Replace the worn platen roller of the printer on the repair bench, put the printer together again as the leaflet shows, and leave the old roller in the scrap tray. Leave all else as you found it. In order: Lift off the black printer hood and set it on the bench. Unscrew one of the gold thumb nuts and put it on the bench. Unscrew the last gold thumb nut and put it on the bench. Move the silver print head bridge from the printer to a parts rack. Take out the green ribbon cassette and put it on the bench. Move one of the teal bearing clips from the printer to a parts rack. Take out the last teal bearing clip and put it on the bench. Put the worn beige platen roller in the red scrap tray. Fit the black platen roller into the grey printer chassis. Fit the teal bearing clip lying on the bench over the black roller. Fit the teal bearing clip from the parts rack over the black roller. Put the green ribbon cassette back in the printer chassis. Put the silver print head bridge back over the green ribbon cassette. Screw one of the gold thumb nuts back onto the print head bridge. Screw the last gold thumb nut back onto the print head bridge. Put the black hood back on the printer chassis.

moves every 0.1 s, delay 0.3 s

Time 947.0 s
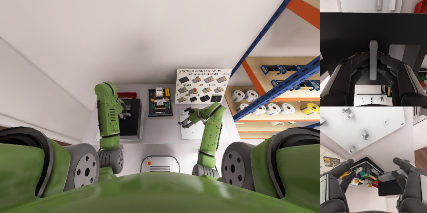C561 R542673322460589523451501413092t518446646i518554647m482554647r482446647e548639237 L436664325499600500499500600009t519512646i518487646m482487645r482512646e449621251 E500560

L500496499t500470482i500542470
L501487500
L502478502
L503473504
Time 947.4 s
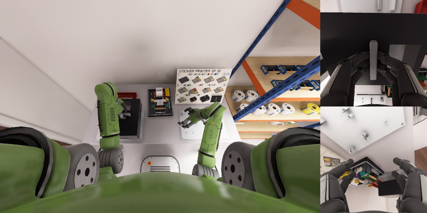C561 R542673322460589523451501413092t518446646i518554647m482554647r482446647e548639237 L436664325499600500499500600009t519512646i518487646m482487645r482513646e449621251 E500560

L503474504
L506476506
L509478509
L511479512
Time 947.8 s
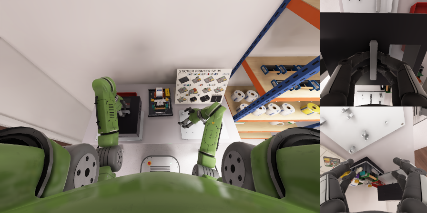C561 R542673322460589523451501413092t518446646i518554647m482554647r482446647e548639237 L436656327499600500499500600009t519512646i518487646m482487645r482513646e449617253 E500560

L512481513
L513484513
L515487513500499500500
L518491513
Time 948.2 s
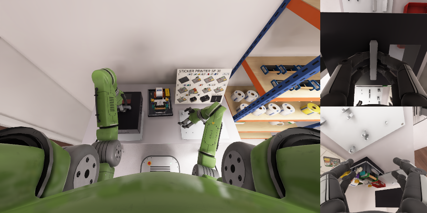C561 R542673322460589523451501413092t518446646i518554647m482554647r482446647e548639237 L440648331499600499499501600009t519512646i518487646m482487645r482513646e449611257 E500560

L520494513
L521496514
L521496514
L521496514
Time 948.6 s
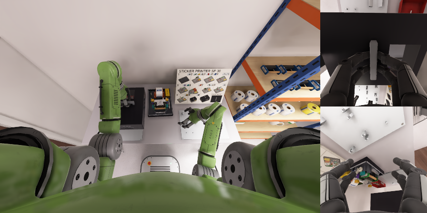C561 R542673322460589523451501413092t518446646i518554647m482554647r482446647e548639236 L446644337499600499498501600009t519512646i518487646m482487645r482513646e449608263 E500560

L520495514501499499500
L520495514
L520496514
L520496514
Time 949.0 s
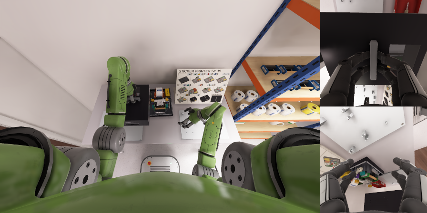C561 R542673322460589523451501413092t518446646i518554647m482554647r482446647e548639236 L455643343499600499498501600009t519512646i518487646m482487645r482513646e452607270 E500560

L520495514e508492516
L520494514
L521495514501499500500e509490515
L521496513
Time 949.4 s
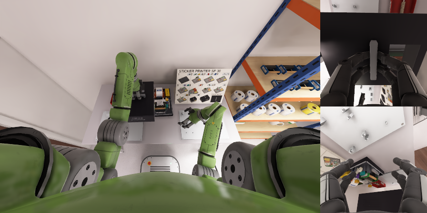C561 R542673322460589523451501413092t518446646i518554647m482554647r482446647e548639236 L463642350499600499497501600009t519512646i518487646m482487645r482513646e454606277 E500560

L521497513e509491514
L521497513
L520498514
L520498513
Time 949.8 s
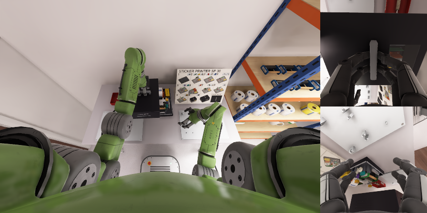C561 R542673322460589523451501413092t518446646i518554647m482554647r482446647e547639236 L471642356499600499496501600009t519512646i518487646m482487645r482513646e458603283 E500560

L520499513
L520498513501499500500
L521498513
L520498514
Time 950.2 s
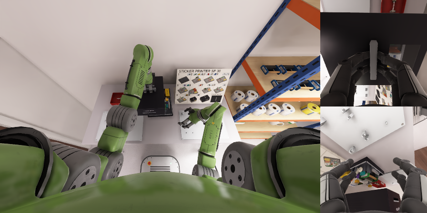C561 R542673322460589523451501413092t518446646i518554647m482554647r482446647e547639236 L480642362499600499496501600009t519512646i518487646m482487645r482513646e462601289 E500560

L520498514
L519498514
L520500513501499499500
L517506511
